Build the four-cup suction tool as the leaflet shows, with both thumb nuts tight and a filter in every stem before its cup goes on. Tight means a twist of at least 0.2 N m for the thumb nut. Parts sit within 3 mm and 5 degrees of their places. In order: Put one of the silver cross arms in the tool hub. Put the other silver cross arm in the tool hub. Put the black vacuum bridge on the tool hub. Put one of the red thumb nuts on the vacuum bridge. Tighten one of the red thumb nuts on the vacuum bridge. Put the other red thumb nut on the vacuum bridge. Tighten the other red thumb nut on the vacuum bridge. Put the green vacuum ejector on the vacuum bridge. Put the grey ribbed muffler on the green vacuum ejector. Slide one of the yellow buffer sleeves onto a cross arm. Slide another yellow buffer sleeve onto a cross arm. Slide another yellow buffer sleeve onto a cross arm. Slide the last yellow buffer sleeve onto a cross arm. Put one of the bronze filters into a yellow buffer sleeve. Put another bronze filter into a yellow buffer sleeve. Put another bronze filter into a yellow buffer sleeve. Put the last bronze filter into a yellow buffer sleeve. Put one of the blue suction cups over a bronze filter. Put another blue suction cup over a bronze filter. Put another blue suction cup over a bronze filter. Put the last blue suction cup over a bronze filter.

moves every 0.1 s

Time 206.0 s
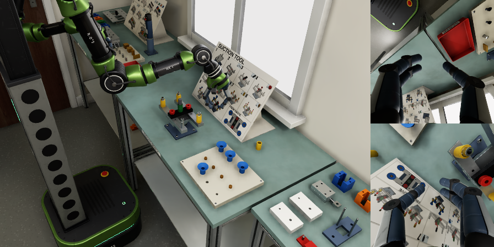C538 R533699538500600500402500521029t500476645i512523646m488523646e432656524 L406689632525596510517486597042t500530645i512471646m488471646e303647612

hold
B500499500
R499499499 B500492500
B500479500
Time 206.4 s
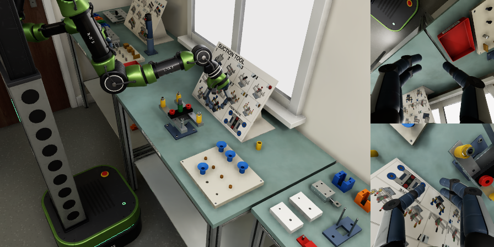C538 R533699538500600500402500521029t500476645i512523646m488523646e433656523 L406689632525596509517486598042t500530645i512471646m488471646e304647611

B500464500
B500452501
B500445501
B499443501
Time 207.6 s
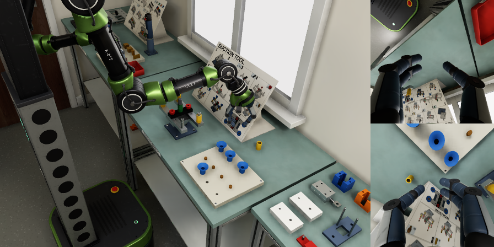C538 R553699508500600500402500521029t500476645i512523646m488523646e453656493 L425689602525596509517486598042t500530645i512471646m488471646e324647581

hold
hold
hold
hold
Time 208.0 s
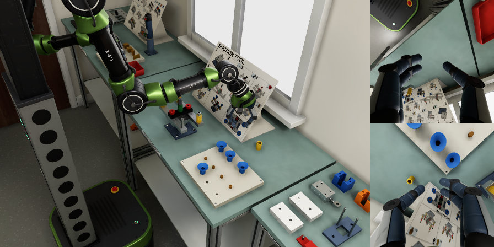C538 R554700507500600500402500521029t500476645i512523646m488523646e453656493 L426689601524596510517486597042t500530645i512471646m488471646e324647581

hold
R508506501500501500500t500498500i500502500m500502500
R519515501
R533527501500503500500t500498500
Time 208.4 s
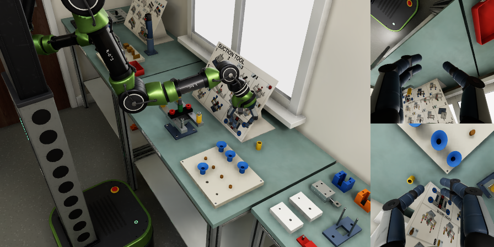C538 R556701507500600500402500522032t500475645i512524646m488524646e455655493 L426689601525596510517486598042t500530645i512471646m488471646e324647581

R541536502500504500500
R546540504500505500500
R546539505500505499500
R539532504500504499500
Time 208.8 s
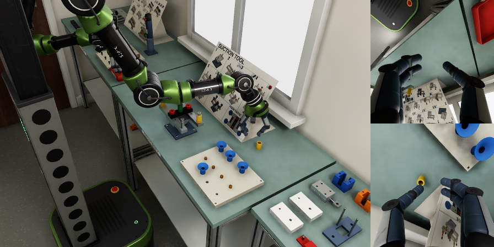C538 R570713508499600500404499526034t500474645i512525646m488525646e469650496 L426689601524596510517486598042t500530645i512471646m488471646e324647581

R530525503
R518515502
hold
hold
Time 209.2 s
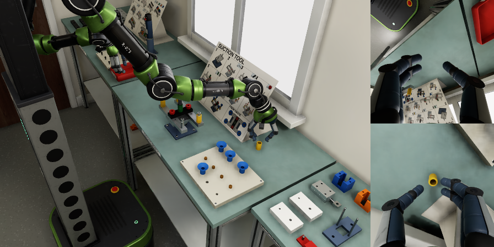C538 R578720509500600500404500528034t500474645i512525646m488525646e478645497 L426689601524596510517486597042t500530645i512471646m488471646e324647581

hold
hold
hold
hold
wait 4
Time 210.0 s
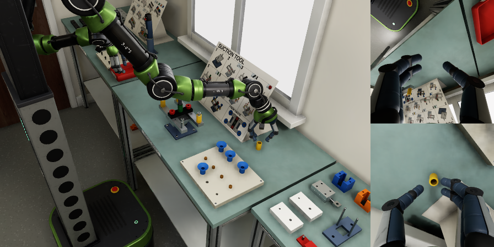C538 R578720509500600500404500528034t500474645i512525646m488525646e478645497 L426689601524596510517486598042t500530645i512471646m488471646e324647581

R499507499
R498514499
R497520499501501500500
R497520499
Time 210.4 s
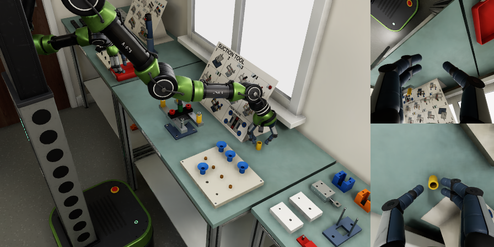C538 R577725509500600500404500529034t500474645i512525646m488525646e479645497 L426689601524596510517486598042t500530645i512471646m488471646e324647581

R498514499
hold
hold
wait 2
Rt500504500i500495500m500496500
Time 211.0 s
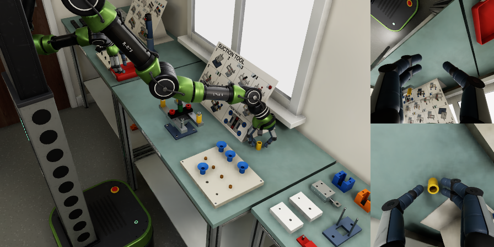C538 R577727508500600501404500529034t500474645i512525646m488525646e480644498 L426689601524596510517486598042t500530645i512471646m488471646e324647581

hold
R499498500t500504500m500496500
Rt500504500i500495500m500496500
Rt500504500i500495500m500496500
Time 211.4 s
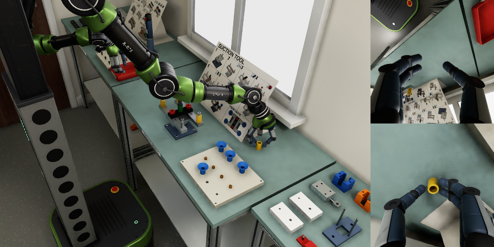C538 R577727508500600501404500529024t500479645i512520646m488521646e480644498 L426689601524596510517486598042t500530645i512471646m488471646e324647581

R499499500t500504500m500496500
Rt500504500i500495500m500496500
Rt500504500i500495500m500496500
Rt500504500i500495500m500496500
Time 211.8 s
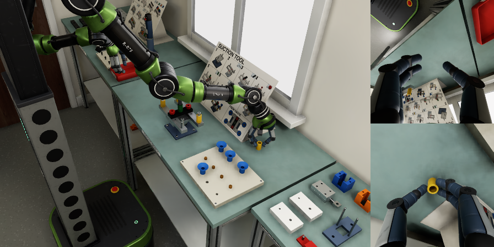C538 R577727509500600501404500529015t500483645i512515647m488516646e480644498 L426689601524596510517486598042t500530645i512471646m488471646e324647581

Rt500499500i500500499m500496500
Ri500501499m500496500
Rm500495500
Rt500504499i500497500m500499500
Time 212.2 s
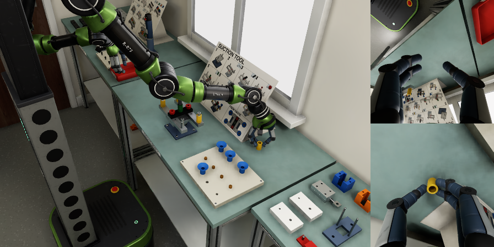C538 R577727509500600501404500529015t500482646i512515646m488512647e480644498 L426689601524596510517486598042t500530645i512471646m488471646e324647581

Rt500510497i500493498m500497498
hold
Ri500493498m500495498
Rt500508497m500494497
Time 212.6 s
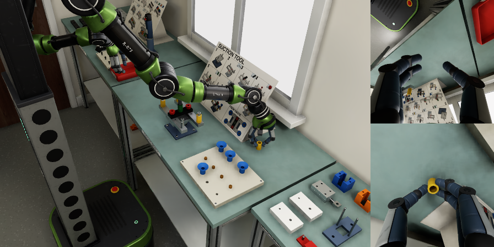C538 R577727509500600501404500529012t500485645i512514646m488513646e480644498 L426689601524596510517486598042t500530645i512471646m488471646e324647581

hold
Ri500492497m500494498
hold
hold
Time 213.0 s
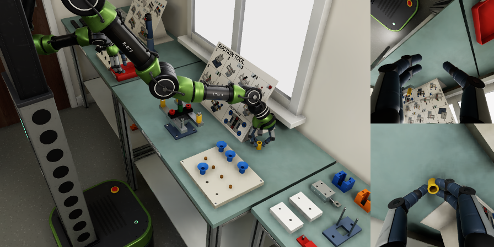C538 R577727509500600501404500529011t500485645i512514646m488512646e480644498 L426689601524596510517486598042t500530645i512471646m488471646e324647581

R497486500
R492473500
R477462500
R460460501
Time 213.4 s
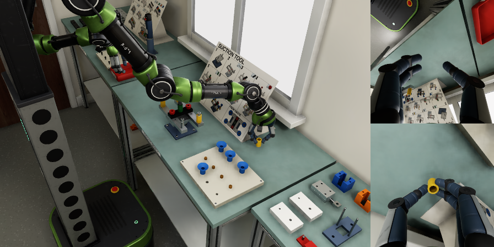C538 R575721509500600501404500529011t500485645i512514646m488512646e476647497 L426689601524596510517486598042t500530645i512471646m488471646e324647581

R443463504t500509497i500491497
R433466508500499501500t500510496i500490496m500493497
R429468510t500511496i500489496m500492497
R430468509500500502500
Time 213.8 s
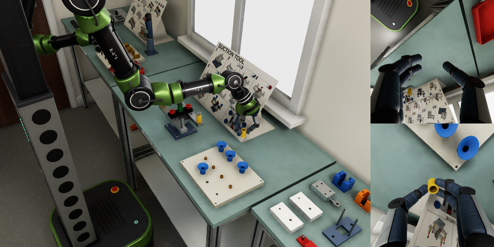C538 R557710511500600501404500529011t500485645i512513646m488512646e456655494 L426689601524596510517486598042t500530645i512471646m488471646e324647581

R430469506501500503500
R430470504
R428471503
R427471504500500502500
